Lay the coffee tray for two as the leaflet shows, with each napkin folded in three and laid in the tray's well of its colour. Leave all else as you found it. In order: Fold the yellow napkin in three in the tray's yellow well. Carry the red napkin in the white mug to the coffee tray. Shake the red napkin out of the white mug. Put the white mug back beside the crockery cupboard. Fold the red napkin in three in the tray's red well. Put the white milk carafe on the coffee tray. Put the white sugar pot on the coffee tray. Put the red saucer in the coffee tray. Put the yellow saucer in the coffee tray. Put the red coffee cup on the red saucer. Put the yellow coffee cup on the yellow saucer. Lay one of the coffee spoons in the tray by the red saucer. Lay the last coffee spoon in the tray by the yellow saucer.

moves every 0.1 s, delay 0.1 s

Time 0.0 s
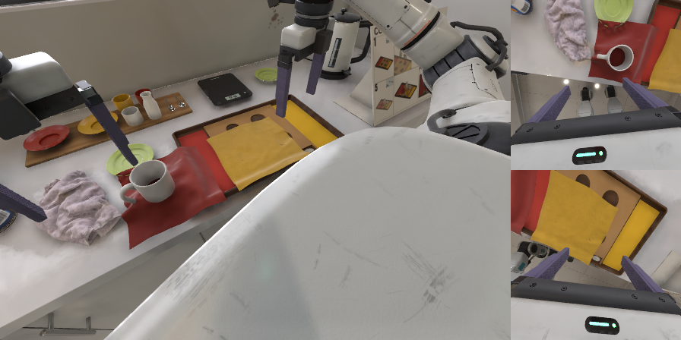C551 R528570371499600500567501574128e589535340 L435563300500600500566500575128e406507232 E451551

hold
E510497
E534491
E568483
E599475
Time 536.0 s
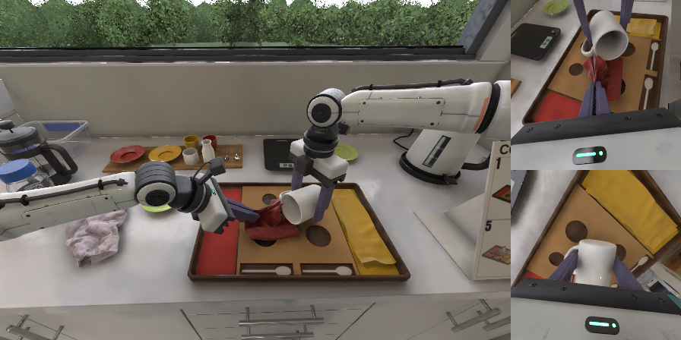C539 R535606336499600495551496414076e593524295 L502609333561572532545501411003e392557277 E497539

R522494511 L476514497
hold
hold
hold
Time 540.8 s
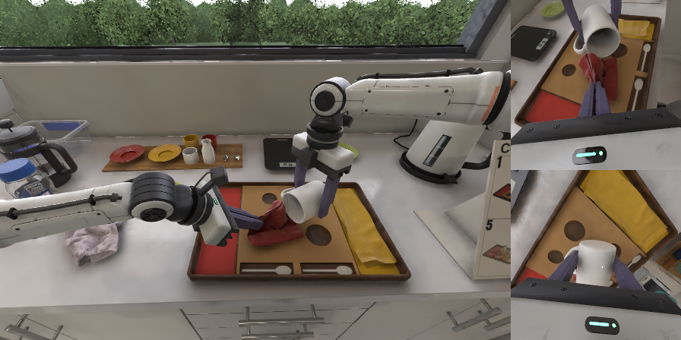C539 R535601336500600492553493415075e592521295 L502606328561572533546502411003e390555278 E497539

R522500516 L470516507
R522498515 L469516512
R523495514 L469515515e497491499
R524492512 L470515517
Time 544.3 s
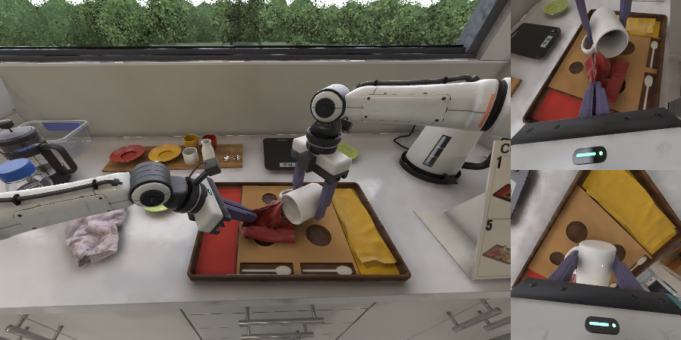C539 R535603338498600494551496414075e592522295 L499607333562572531544501410003e390553278 E497539

R520497510 L483514500
R518497509 L485513499
R516497508 L487512500
R514497507 L489511500
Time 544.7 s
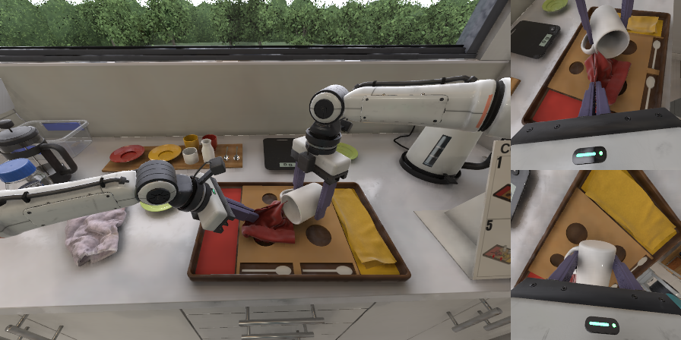C539 R535603338500600495550496413075e592522295 L500608334560574531545501411003e392553280 E497539

R513497507 L490510501
R511497506 L492509501
R509498505 L494508501
R507498504 L496507501
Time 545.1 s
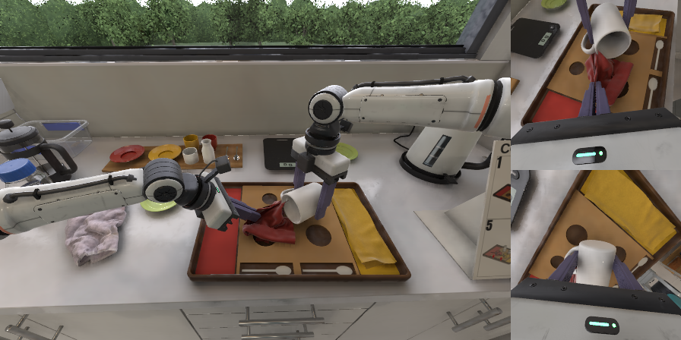C539 R536603339501600496548496412075e592522296 L502609336559575531546501411003e394554282 E497539

R505498503 L497506501
R504498502 L499505502
R502499502 L501505502
R501499501 L503504502
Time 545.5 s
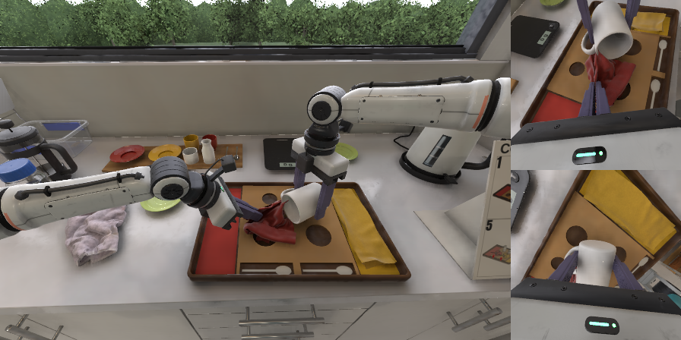C539 R536604339502600496546496411075e591522296 L503610337557577530546501411003e396554283 E497539

hold
hold
hold
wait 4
L500502500500500501540
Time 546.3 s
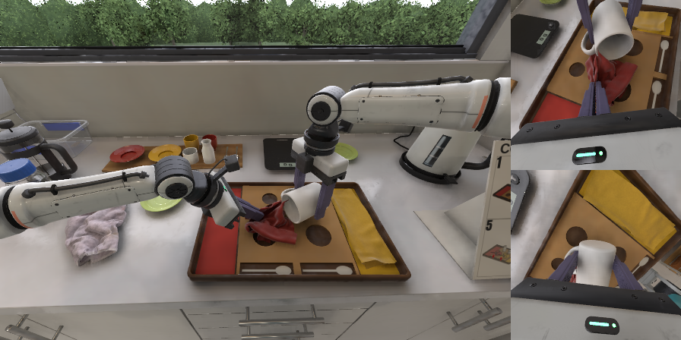C539 R536604339503600497546496411075e591522296 L503611337556577530546501411003e397554284 E497539

L500502500500500501540
L499501500499500500540
L499501500499500500540
L500500500500500500525
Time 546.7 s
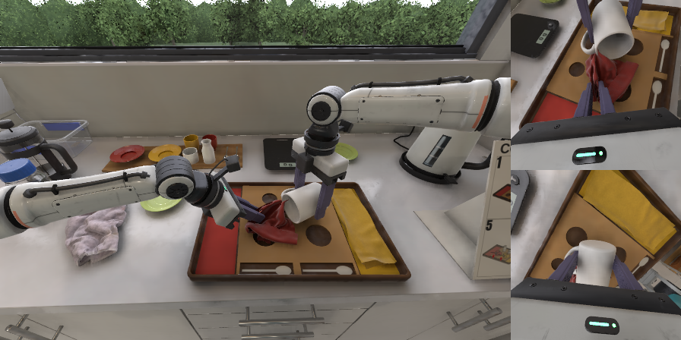C539 R536604339503600497545496411075e591522296 L503611337556577530547500411036e397554284 E497539

hold
hold
hold
hold
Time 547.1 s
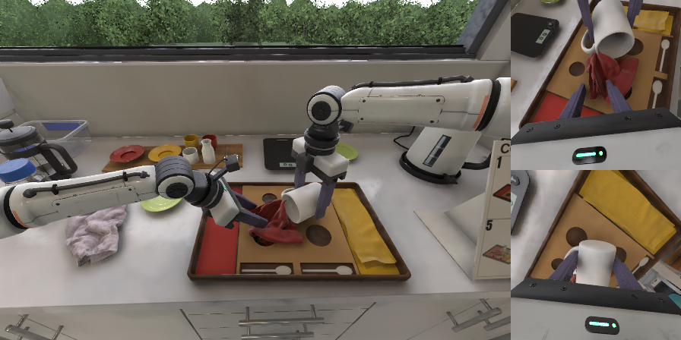C539 R536603339503600497545496411075e591522296 L503611337556577530546501411050e397554284 E497539

hold
R499499500 L499499499
R499498500e498495500 L498497498500500500510
R500497500 L495494497
R500495500 L492492496500500500522
R500492500 L492490496501500499500
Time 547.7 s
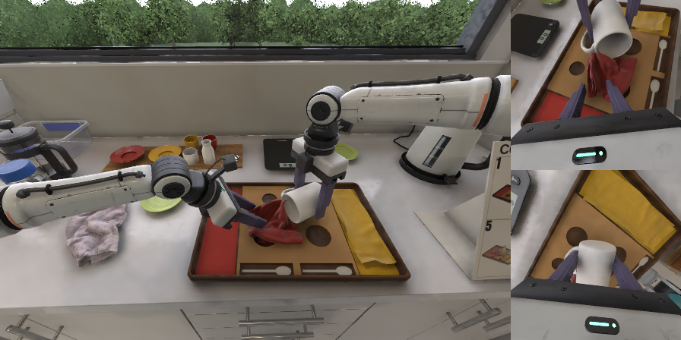C539 R537605338503600497546496411075e592523295 L502611335556577530547500412056e396555281 E497539

R500489501499500500500 L494488496502500497524
R501484500498500499500 L497487497503500494500
R501480500496500498500 L499487497505500490508
R501478500496500498500 L500486497506500488500
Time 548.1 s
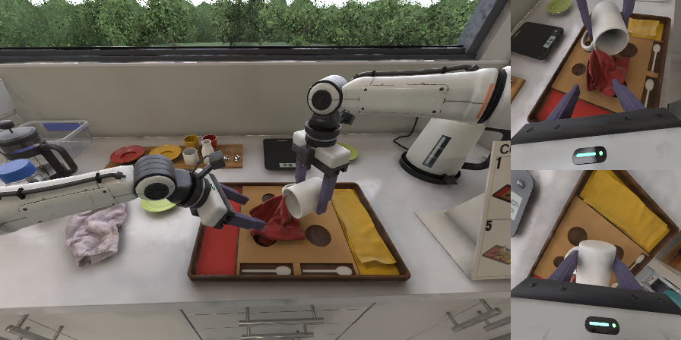C539 R537599338504600493546492411075e591521295 L501606333563570534547501412088e391556276 E497539

R501477500496500498500 L501485497506501488508
R501476500496500498500 L502485498506501488500
R501477500496500498500 L503485498506500488500e489505487
R501480500496500499500 L504485499505500488500
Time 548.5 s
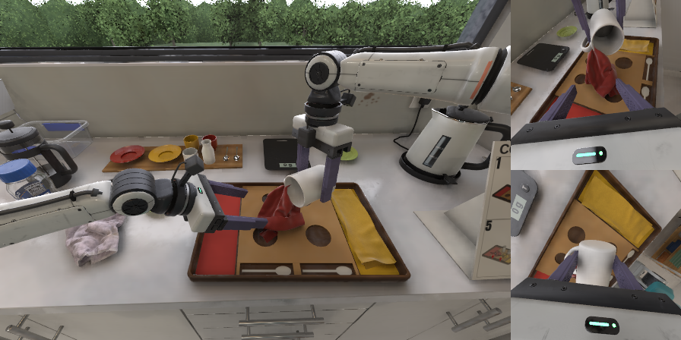C539 R538589339507599487545485412075e587518296 L502599333574554539547500412096e385559270 E497539

R502481500496500499500 L506484500506500488500
R501482500497500499500e490492500 L507484501506500488500
R501484500497500498500e490492500 L508484501506500488500
R500485500497500498500 L508483502506500488500
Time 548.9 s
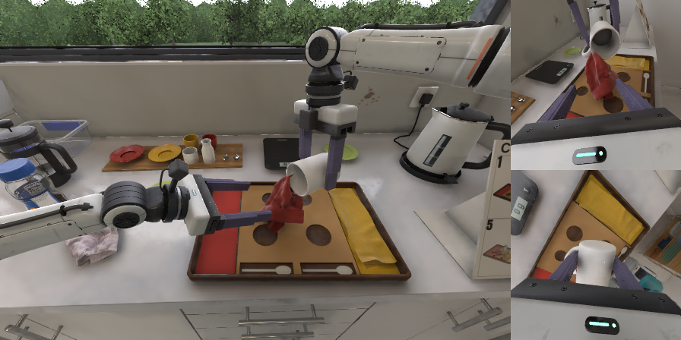C539 R537579339509598482545480413075e581513296 L503589334582537543546500411096e381560268 E497539

R500485501497501499500 L508484502506500488500
R500485500497500499500 L508485502506500488500
R501486500498500499500 L508485501506500489500
R501490500498500499500 L506489501504500492500
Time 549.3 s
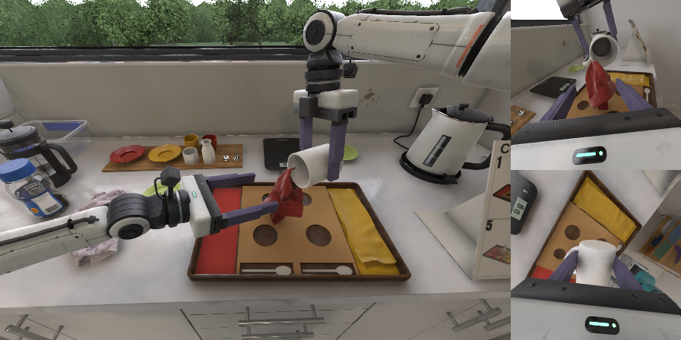C539 R539575339510597478544475414075e579514296 L508584333587518546546500411096e384568264 E497539

R500494500 L503494501502500495500
R500497500 L501497500501500498500
hold
hold
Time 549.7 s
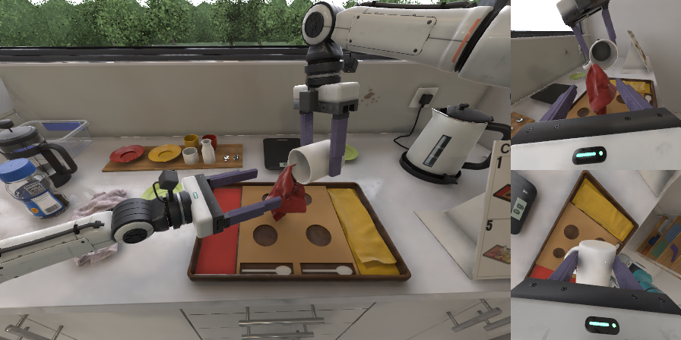C539 R539574339511597476544474414075e578513296 L509583334588513546546500411096e384569264 E497539

hold
hold
L500500500
hold
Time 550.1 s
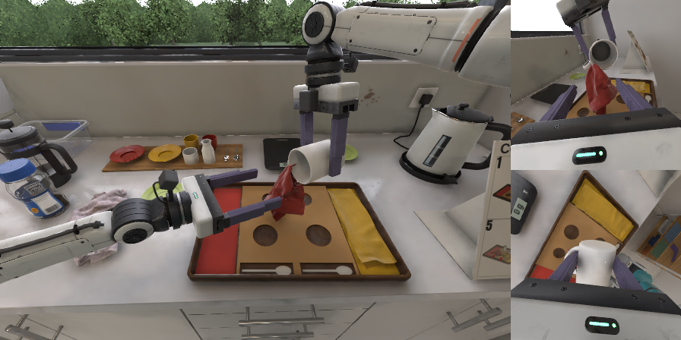C539 R539574339511597476544474414075e578513296 L509583334588513546546499411096e384569264 E497539

hold
L502500501501500499500
L505500503
L509501505501500497500
L512500507502500496500
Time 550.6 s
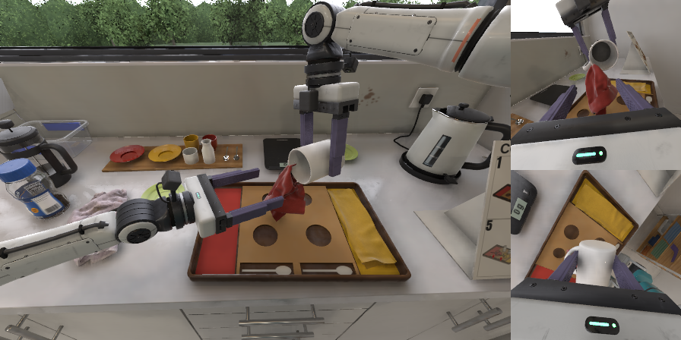C539 R539574339511597476544474414075e578513297 L511583335588510546546499411096e386571265 E497539

L514500507503500496500
L515501508503500495500
L516500509502500496500
L516500509501499498500
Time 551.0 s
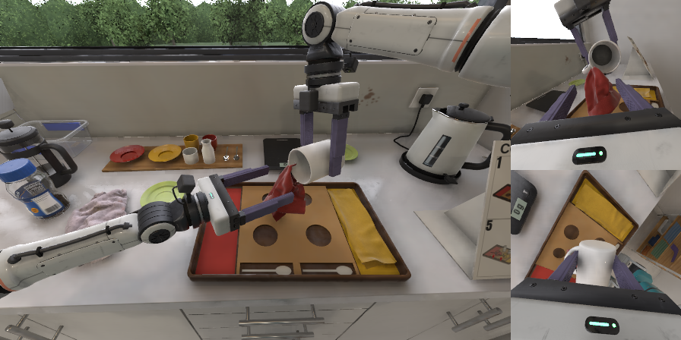C539 R539574339511597476544474414075e578513297 L518583339589503546546500411096e393576269 E497539

L515500509
L515500508500500500494
L516500508500500500500
L516500508
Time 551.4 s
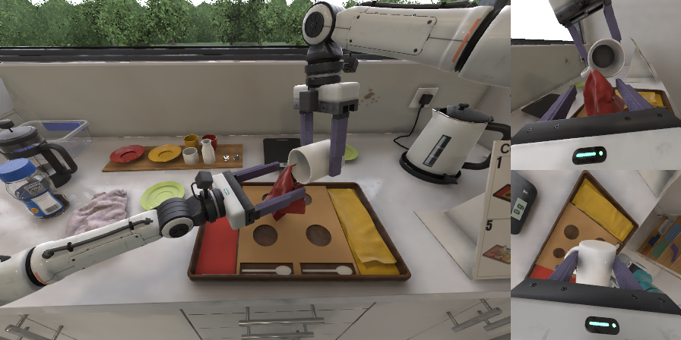C539 R539574339511597476544474414075e578513297 L525583342589502546546500411096e400580272 E497539

L514500508500500500504
L513499507
L510499505
L506500503
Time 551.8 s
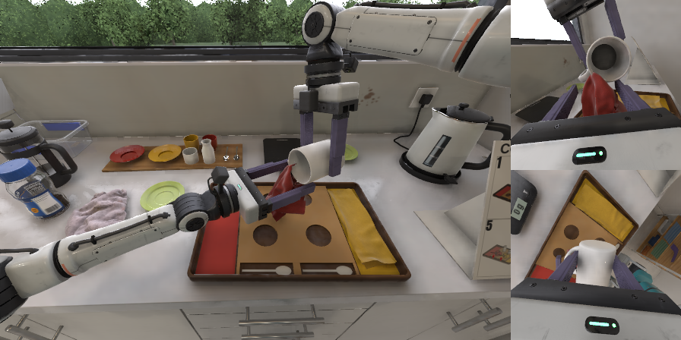C539 R539574339511597476544474414075e578513296 L531583345589502546546500411090e405581276 E497539

hold
hold
hold
L500500500500500500460
L500500500500500500460
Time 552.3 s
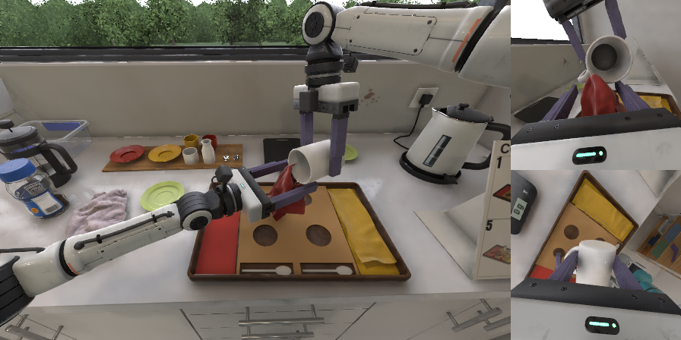C539 R539574339511597476544474414075e578513297 L531583346589502546546500411090e406581276 E497539

L500500500500500500460
L500500500500500500460
L500500500500500500460
L500499500500500500490
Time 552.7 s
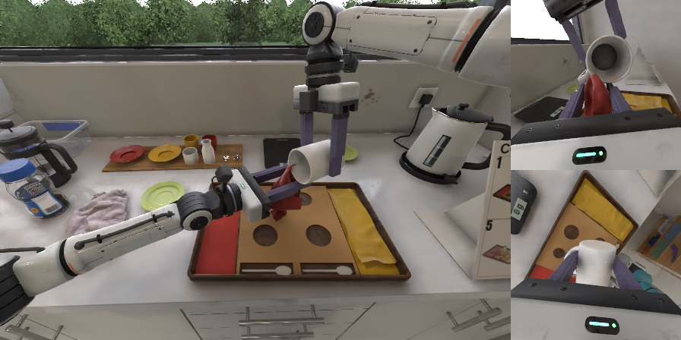C539 R539574339511597476544474414075e578513297 L531583346589502546546500411049e406581276 E497539

L500499500500500500490
L500500500500500500490
L500500500500500500490
L500500500500500500490
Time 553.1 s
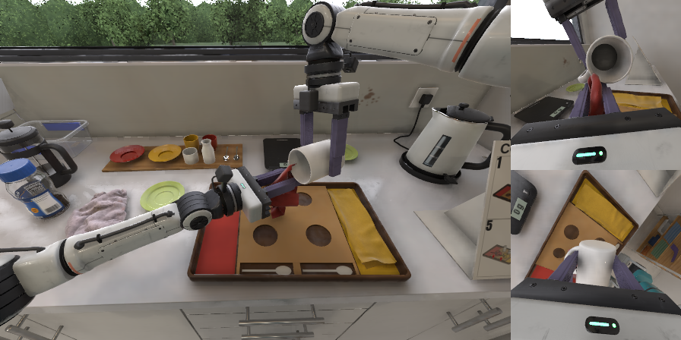C539 R539574339511597476544474414075e578513297 L531583346589502546546500411015e406581276 E497539

L500500500500500500493
L500500500500500500493
L500500500500500500495
hold
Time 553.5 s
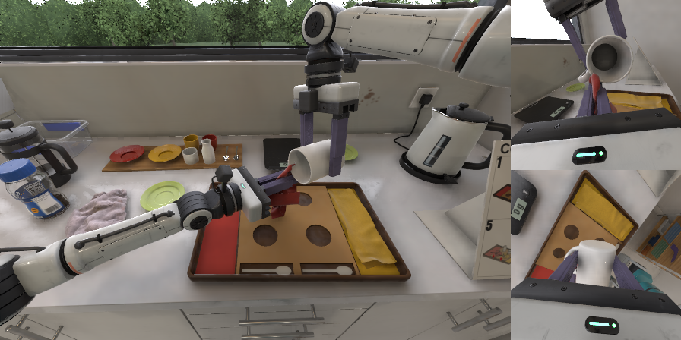C539 R539574339511597476544474414075e578513297 L531583346589502546546500411004e406581276 E497539

hold
hold
hold
hold
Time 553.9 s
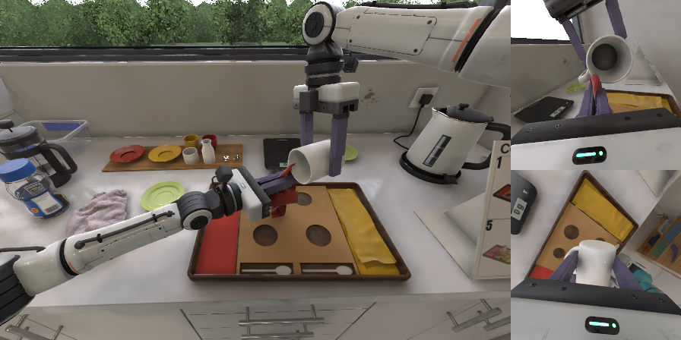C539 R539574339511597476544474414075e578513297 L531583346589502546546500411004e406581276 E497539

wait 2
L499501499
L498503498
L497505498
L497505499
L497505499
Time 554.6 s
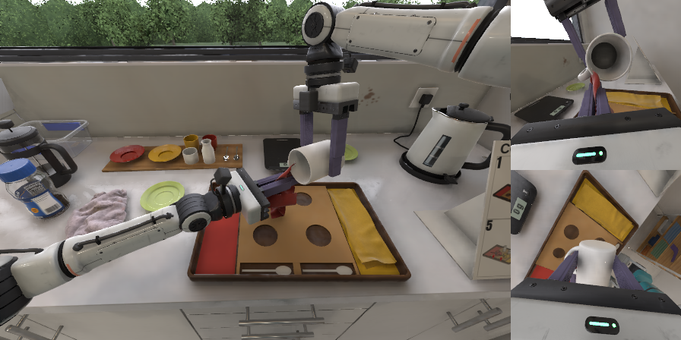C539 R539574339511596476544474414075e578514297 L530584345589502546546500411004e405581276 E497539

L497506498
L497506498
L497507498
L496508498
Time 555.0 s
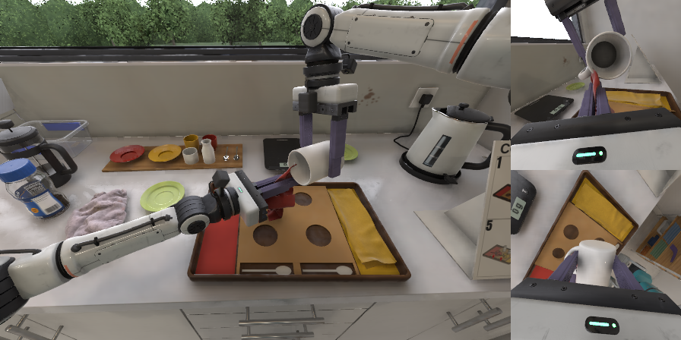C539 R539574339512596476544473414075e577514297 L530585345589502546546500411004e405581275 E497539

L496509498
L496509498
L495510498
hold
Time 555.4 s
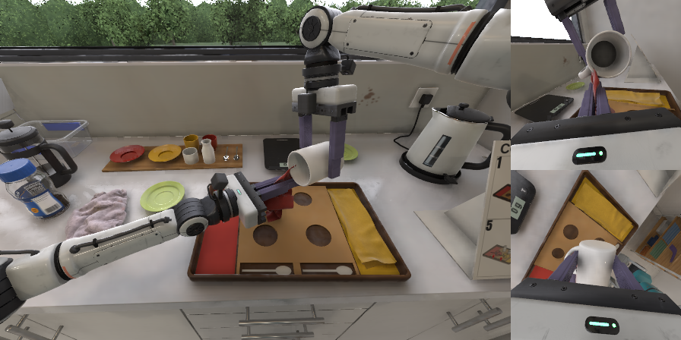C539 R538575338512596476544473415075e577514297 L529586344589501546546500411004e404581275 E497539

L497509499
hold
hold
R501493502 L495507502
R501492502 L493505504
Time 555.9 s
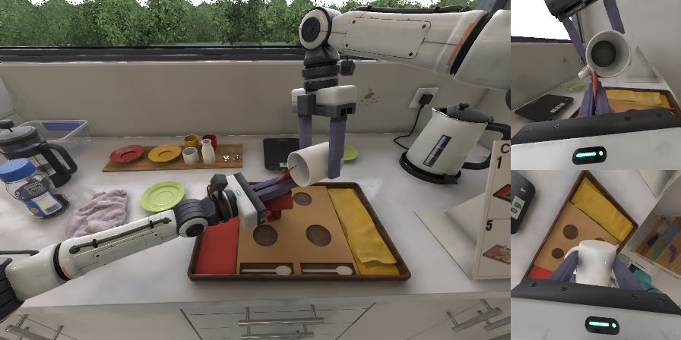C539 R538575338512596476544473415075e577514297 L529586345589501546546500411004e404580275 E497539

R502491502 L492504506
L491505506
R503492502 L491505506
R503492501 L491505506
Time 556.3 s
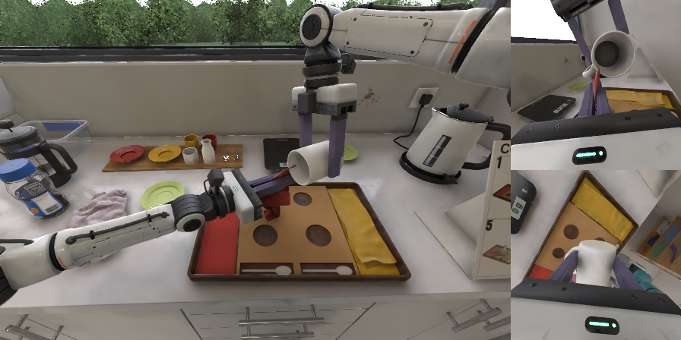C539 R538574339512596476544473414075e577514297 L527585347589501546546500411004e402575277 E497539

R503491501 L493506501
L495506495
R504492500 L496506492
R504492501 L497506492
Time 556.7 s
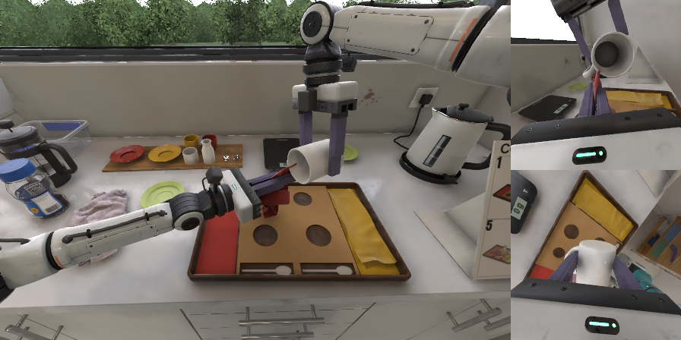C539 R538573339511596476545473415075e577513297 L527584345589501546546500411004e402577276 E497539

R504492502 L498506491
R504492502 L499506490
R504492502 L499506489
R504491503 L499506489
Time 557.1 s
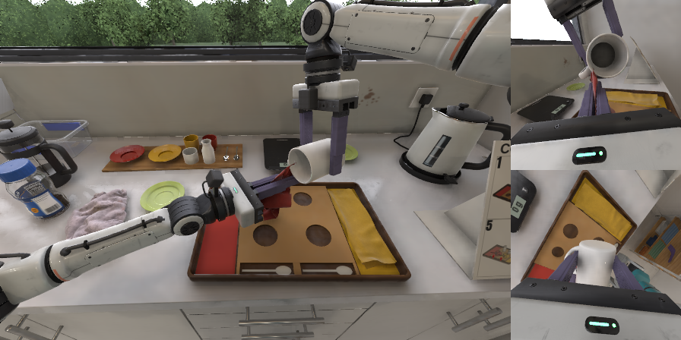C539 R539572338512596475546472415075e577513297 L528583342589502546546500411004e403583273 E497539

L499506488
R504491505 L499506488
L495507493
R504491506 L492508498
